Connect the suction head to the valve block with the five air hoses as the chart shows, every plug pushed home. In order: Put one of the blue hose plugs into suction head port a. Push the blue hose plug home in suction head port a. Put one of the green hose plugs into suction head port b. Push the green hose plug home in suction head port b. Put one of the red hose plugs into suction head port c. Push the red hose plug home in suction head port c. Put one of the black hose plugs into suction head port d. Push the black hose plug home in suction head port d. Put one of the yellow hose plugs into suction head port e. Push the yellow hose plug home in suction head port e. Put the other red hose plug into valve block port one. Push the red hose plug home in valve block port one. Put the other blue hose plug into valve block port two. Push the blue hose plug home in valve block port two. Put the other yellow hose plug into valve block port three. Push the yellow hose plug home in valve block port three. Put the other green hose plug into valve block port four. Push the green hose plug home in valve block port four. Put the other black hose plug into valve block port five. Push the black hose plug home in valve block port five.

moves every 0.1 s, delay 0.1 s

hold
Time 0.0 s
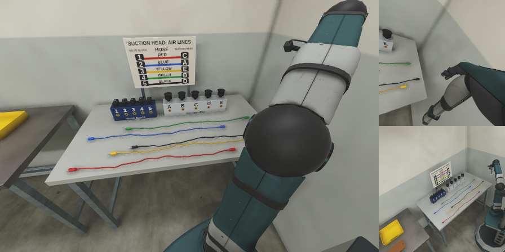C539 R601556376499600501565500576096t515488623i524605624m506606625e532534287 E472539

hold
Ri501500500
Ri502500500m501500500
Rm502500500
Rm502500500
hold
Ri501500500
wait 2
R500499500
R500496500e500496500
R500492500e500492500
R500488500e500487500
R500485500e500484500
R500481500e500480500
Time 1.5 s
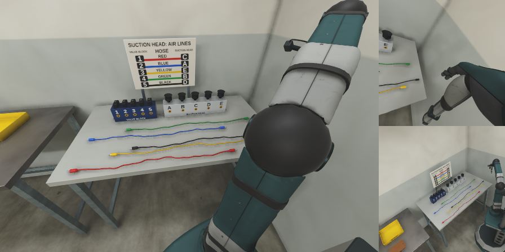C539 R601556376499600501565500576096t515488623i524605624m506606625e532534287 E472539

R500478500e500478500
R500474500e501478501
R500473500e501479502
R500476500e501479501
R500477500e500479500
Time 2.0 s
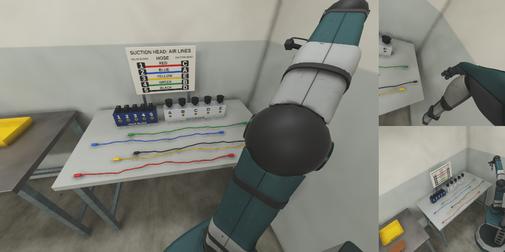C539 R601554376499600501565500576096t515488623i524605624m506606625e532534288 E472539

R500478500e500478500
R500478500e500478500
R500479500e500478500
R500478500e500478500
R500478500e500478500
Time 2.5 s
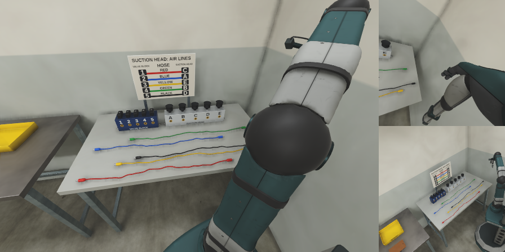C539 R601554376499600501565500576096t515488623i524605624m506606625e532534288 E472539

R500478500e500478500
R500479500e500478500
R500478500e500478500
R500478500e500478500
R500479500e500478500
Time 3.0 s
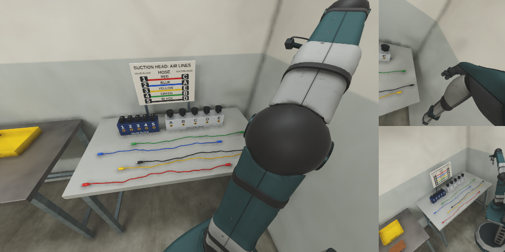C539 R601554376499600501565500576096t515488623i524605624m506606625e533534288 E472539

R500478500e500478500
R500478500e500478500
R500479500e500478500
R500478500e500478500
R500478500e500478500
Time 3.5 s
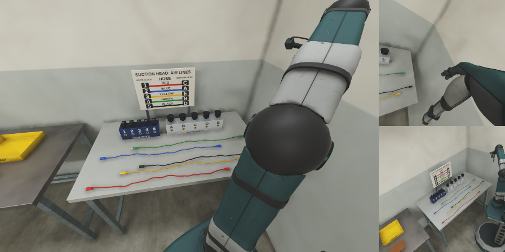C539 R601554376499600500565500576096t515488623i524605624m506606625e533534288 E472539

R500478500e500478500
R500479500e500478500
R500478500e500478500
R500478500e500478500
R500478500e500478500
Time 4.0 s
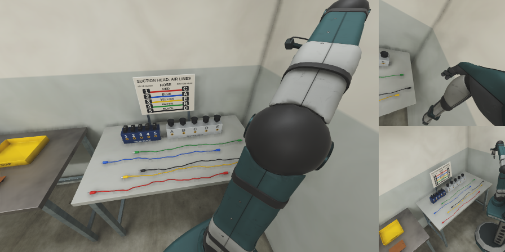C539 R601554376499600501565500576096t515488623i524605624m506606625e532534288 E472539

R500478500e500478500
R500478500e500478500
R500478500e500478500
R500479500e500478500
R500478500e500478500
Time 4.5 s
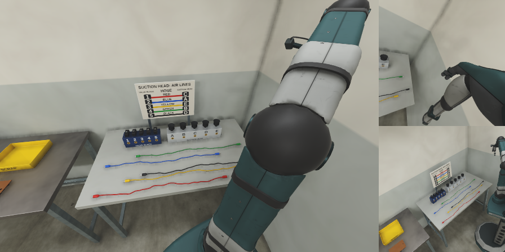C539 R601554376499600501565500576096t515488623i524605624m506606625e533534288 E472539

R500477500e500478500
R500479500e500478499
R500482500e499478499
R500486500e498479498
R500489500e499485498
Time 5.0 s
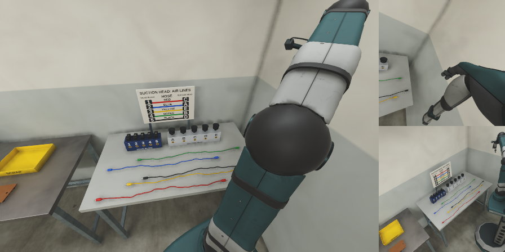C539 R601555376499600500565500576096t515488623i524605624m506606625e532534287 E472539

R500493500e499492499
hold
hold
hold
B503500495
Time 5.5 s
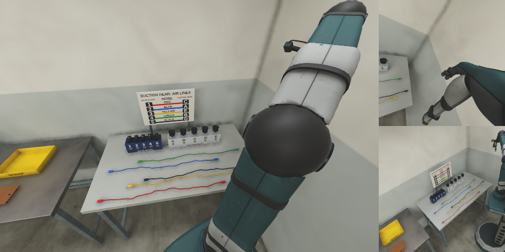C539 R601556376499600501565500576096t515488623i524605624m506606625e532534287 E472539

B511500482
B521499465
R499501503 B531499449
B538498438
R501500500 B543497429
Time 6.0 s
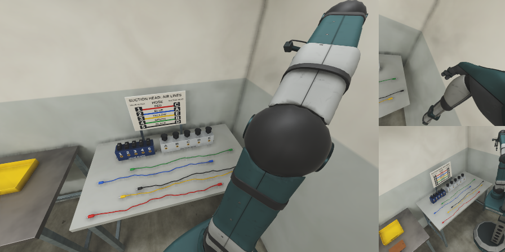C539 R601556376499600501565500576096t515488623i524605624m506606625e533534286 E472539

B544497426
B544497429
B540497435
B534498443
B526499458
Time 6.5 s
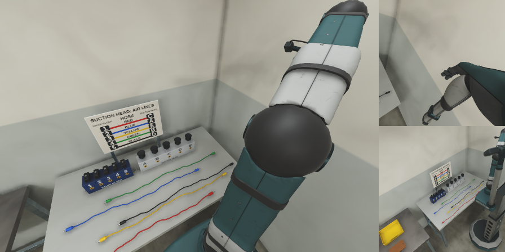C539 R601556376499600500565500576096t515488623i524605624m506606625e533534285 E472539

R501499498 B517499475
hold
R499499499
hold
hold
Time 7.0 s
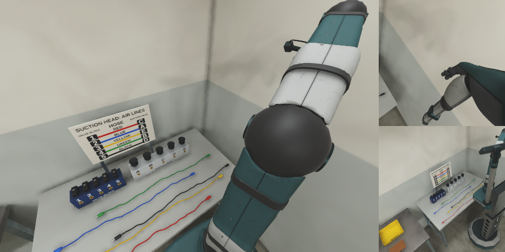C539 R601556376499600501565500576096t515488623i524605624m506606625e532534287 E472539

hold
hold
hold
hold
E507512
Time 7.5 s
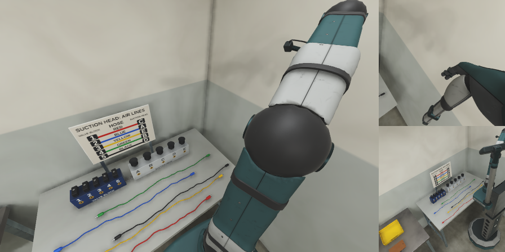C539 R601556376499600501565500576096t515488623i524605624m506606625e532534287 E472539

E522537
E540567
E551585
E548580
E533555
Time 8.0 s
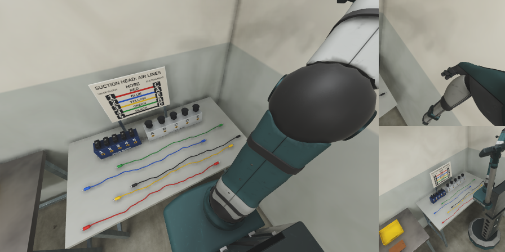C554 R622551363499600501575500566096t515488623i524605624m506606625e540529285 E480554

hold
hold
hold
hold
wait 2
R494512503500498499500t500505501i500493501m500494500
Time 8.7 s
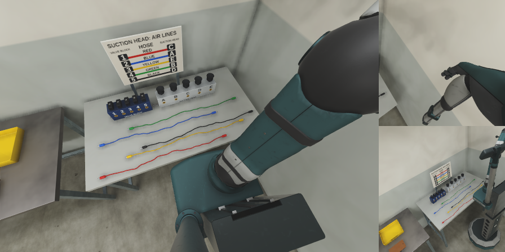C562 R632549354499600501581500559096t515488623i524605624m506606625e545527284 E485562

R487525507500496499500t500511501i500485501m500488500
R479537510501494498500t500513501i500486501m500488500
R475543513501493498500t500513500i500489500m500488500
R474548513501493497500t500512500i500489500m500488500
R474549514501492498500t500512500i500489500m500488500
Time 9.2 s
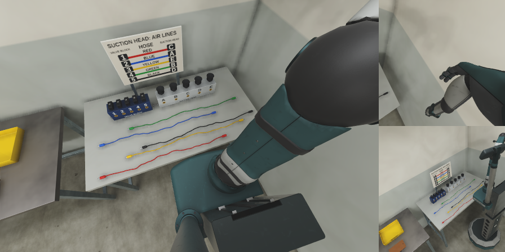C562 R625563358502600501576498565075t515502624i524590626m506593625e538526279 E485562

R473548514501492498500t500513500i500489500m500488500
R473548515501492498500t500511500i500489500m500488500
R473548514502492497500t500510500i500495500m500493500
R473549514502492498500t500502500i500496500m500495500
R473548514502492498500t500502500i500498500m500497500
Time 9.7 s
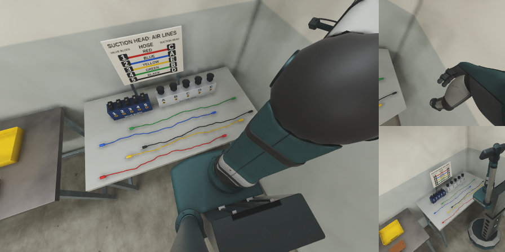C562 R613588365506600504566493575040t515519624i524573626m506575625e533526275 E485562

R473548515501492498500t500502499i500496499
R473548515501492498500t501513497i499492498m500494498
R473549515502492498500t500504499i500498499m500498499
R473549514502492498500t501510498i499496499m500494498
R472549514502491498500t499494502i500505501m500502501
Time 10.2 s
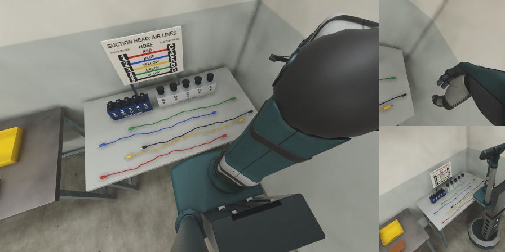C562 R600613372510599507555489583025t516528623i523567624m506569624e535526277 E485562

R472549514502491498500
R473549514502491498500i501504501
R473548514502492498500
R473548514502492498500
R473549514502491498500
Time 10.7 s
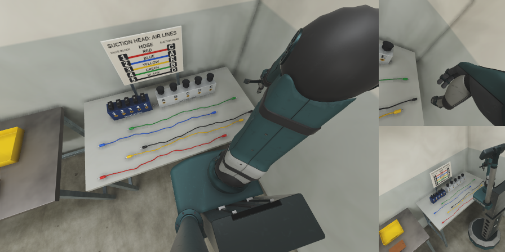C562 R587638378513599511541484590034t515522625i524571625m506571625e542528291 E485562

R473549514502491498500
R473549514502492498500
R473549514502492498500
R472549514502492498500
R472549514502492498500
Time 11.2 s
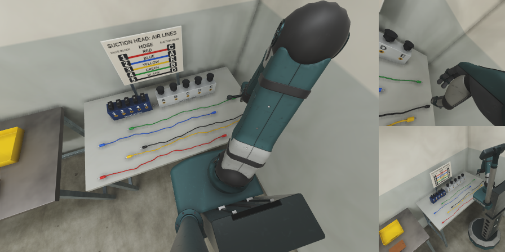C562 R574663385514598516526480594034t515522625i524571625m506571625e549537315 E485562

R473549513503492498500
R474549513503492499500
R476550512502493499500
R477551511502493499500
R481552509503494498500
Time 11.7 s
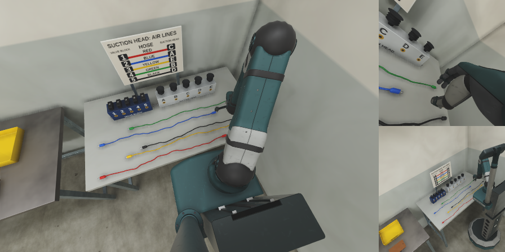C562 R561688392515596522512476596034t515522625i524571625m506571625e550557339 E485562

R485551507503495498500
R488543505502497499500
R492532504501498500500
R495518502501499500500
hold
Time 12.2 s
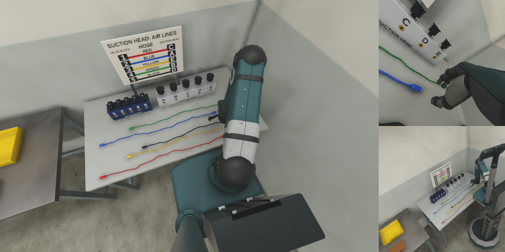C562 R554712396515595526504473596034t515522625i524571625m506571625e549580354 E485562

hold
hold
R497502503496498500500t500502500i500499500m500499500
R493506507492497500500
R489509511488495500500i500499500
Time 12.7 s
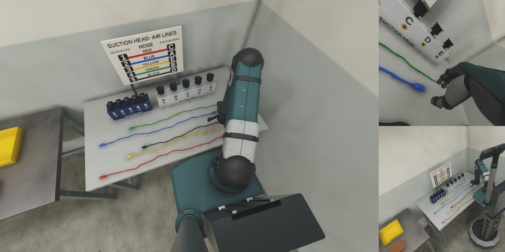C562 R553714396515596525503474597034t515522625i524571625m506571625e548582355 E485562

R487511512485494500500
R487514512485494500500
R489518511487495500500
R492520507492497500500
R496519503
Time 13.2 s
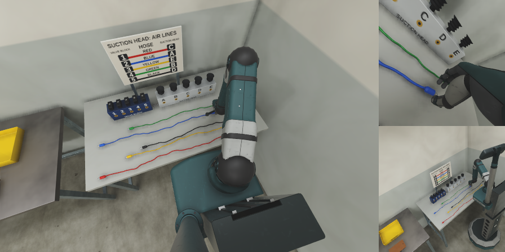C562 R548721401514599504494497600031t515524625i524570625m506570625e544582355 E485562

R499516500
R500513499
R500507500
hold
R500506499t501500500
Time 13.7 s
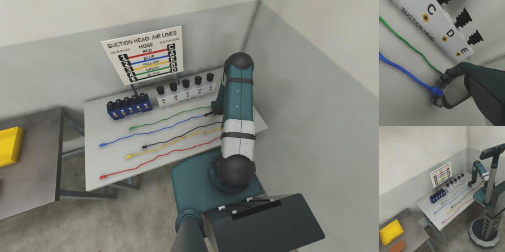C562 R547727403514599502493499600031t514524625i524569625m506570625e543588358 E485562

Ri500501501
Rt501506500i500497501m500496500
R499504498
R498502497i501496500m500495500
R499504497t501509498i500496499m500497499
R500506498t502524491i499488496m500489495
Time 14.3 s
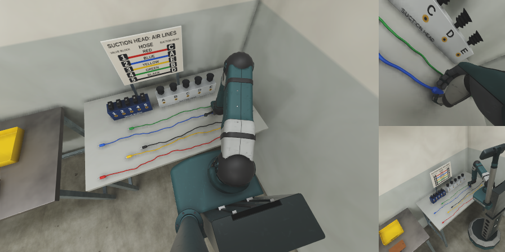C562 R546727402514599502493499600023t515529625i523567626m506566625e543587357 E485562

Rt504534484i498482494m499484493
R501505497t502522491i499487496m500488495
Rt501512496i499492498m500492497
R501505497t500510497i499493499m500493498
Rt500512496i499492498
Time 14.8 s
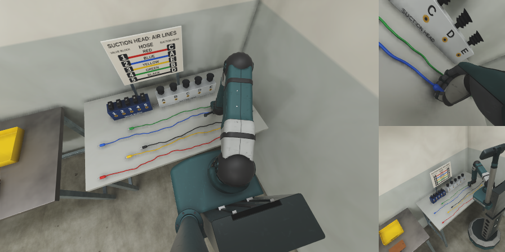C562 R546727402514599502493499600011t516537623i524563624m507563624e543588357 E485562

Rt502520491i498488496m499489495
Rt502522490m499488495
Rt502524490i498486496m499486495
hold
R502504497t502523490
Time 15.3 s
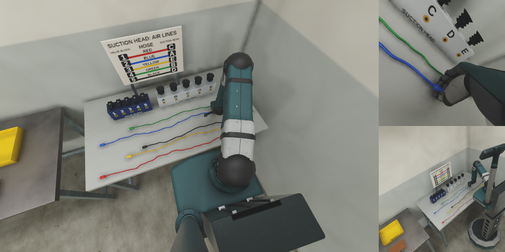C562 R546727403514599502493499600011t516537623i523562624m505562624e543588358 E485562

R502503497m500487494
R501500497
R502496497
R503484499
R507473502500501500500t501518493i499490496m500491496
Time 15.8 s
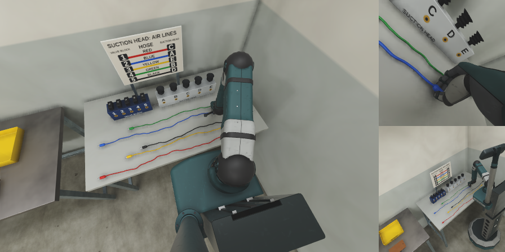C562 R546726401514599501493500600011t516536623i523562625m506562624e543587357 E485562

R522473509500504500500t501515495i499491497m500492497
R539480514499508500500
R549482519498507498500t501516494
R547480520496503497500t501520492i499490497m500490496
R534475517493496494500t502523491i499489496m500489495
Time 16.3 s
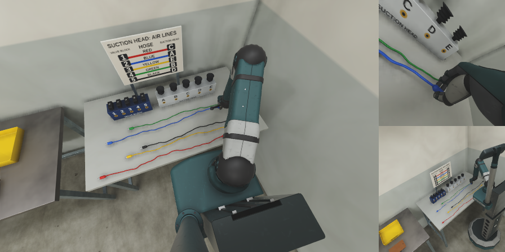C562 R559715406515599499501501600011t515535623i523561625m506562624e550578352 E485562

R520472513490489493500t502525489i498487495m499488494
R508471509490486493500
R502473507490485493500t501520493i498489497m499489496
R498474506490484494500t501518494i499490497m500491497
R496476505490484494500
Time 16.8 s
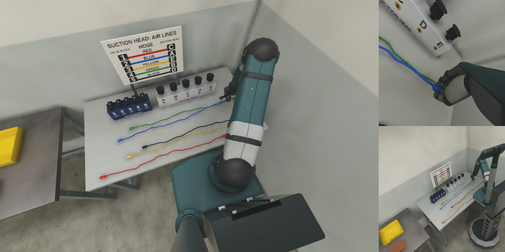C562 R569701412527596488485517597011t515536623i523561625m506561624e552570348 E485562

R492478504491483495500t501520492i499489496m500490495
R487481502491483495500t501518493i499490497m500490496
R480485500492483496500
R473490497493483497500
R464496494494482497500
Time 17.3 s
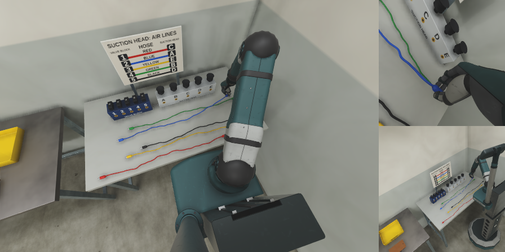C562 R564691414540590483459534585011t515535624i524561625m507561625e548564345 E485562

R456501491494482497500
R449506489495482498500
R445509488496482498500
R444511487497481498500
R444511486497481498500
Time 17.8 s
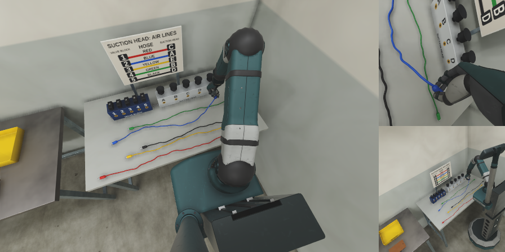C562 R543691409549587490437543564011t515535624i524561625m507561625e536562346 E485562

R443511486497482498500t502520492i498490496
R443511486496482498500t501519493i498491496
R443511486497481498500t502521492i498489496m499489495
R444511486497481498500t502518493i498491497m499490496
R444511486497481498500t502521491i498489496m499489495
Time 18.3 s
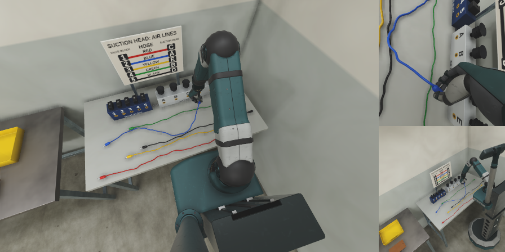C562 R515697403554584502421549537011t515535624i524561625m507561625e520565346 E485562

R444511486497481498500t502518493i498490497m499490496
R444511487498481498500t502521492i498489496m499489495
R445512487497481498500t502520492
R446514490497481497500t502523491i498488496m499488495
R447518493497481497500t503525489i498487495m499487494
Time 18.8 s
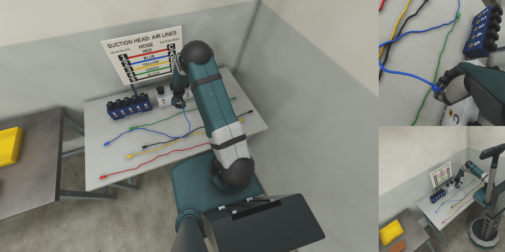C562 R487703397554583517416554506011t515535624i523561625m506561625e503571344 E485562

R449523500497482497500t503527488i498486494m499486493
R454526506497483497500
R463524508498486497500
R473519508498489498500
R485511504
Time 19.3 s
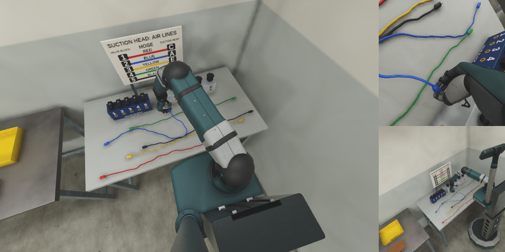C562 R463714398552581528422558478010t515535624i523560625m505561624e489588344 E485562

R495504501500498500500
hold
Rt502520492i499490496m500490496
Rt501518493i499491497m500491496
hold
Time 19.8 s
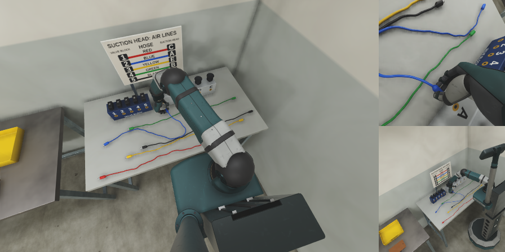C562 R459717400551581530424558473011t515535624i523561625m506561624e487593345 E485562

Rm500491496
hold
R499500502
R496500509
R492500517501501500500
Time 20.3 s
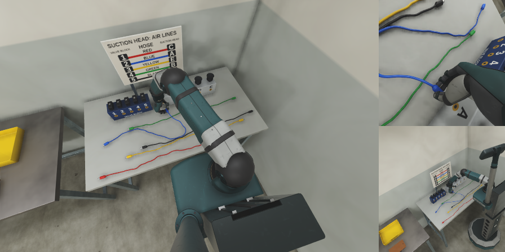C562 R459717400551581531423558473011t515535624i523561625m506561625e487593345 E485562

R491500521
R492500519t502521492i498489496m499489495
R494500514t502524490i498487495m499488494
R496499509500501500500t503527488i498486495m499487494
R498500507t502524490i498487495m500488495
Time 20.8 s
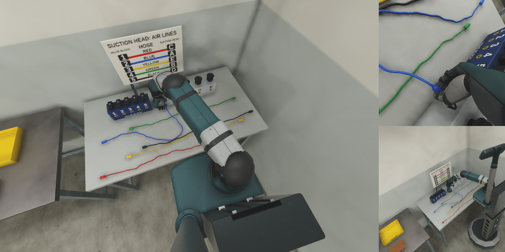C562 R455717408551581530423558474011t515535624i523561625m506561624e487601346 E485562

R498500506t501518494i499490497m500491497
R499500504
Rt501519493
R500500501t501522491i498489496m500491496
Rt502525489i498488495m499489495
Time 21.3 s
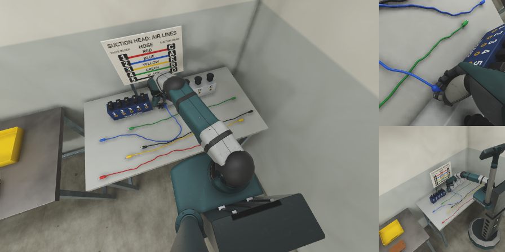C562 R454716411551581530423558474011t516535624i524560625m506560625e487604347 E485562

Rt502528488i497486495m499488494
R499500502t502527488
R498500504
R498500506i498486494
R498500506501500501500
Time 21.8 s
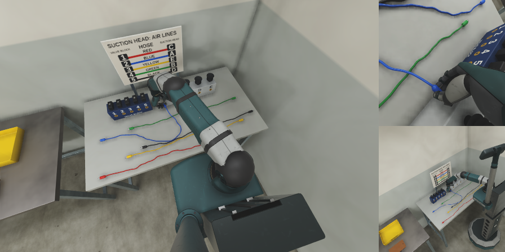C562 R454717411551581530423558474010t516536624i523561625m506560624e487605347 E485562

hold
R499500505
hold
Rt499525489i498484494
hold
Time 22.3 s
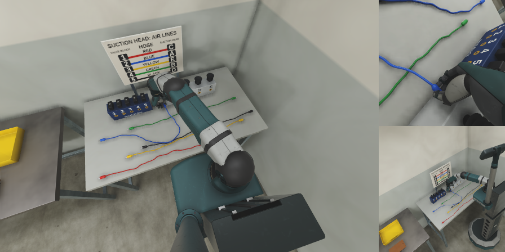C562 R453717412551581530423558475010t518536624i523561625m506560624e487606347 E485562

hold
R499500504
R499500504
R499500505t498526488i497485494
hold
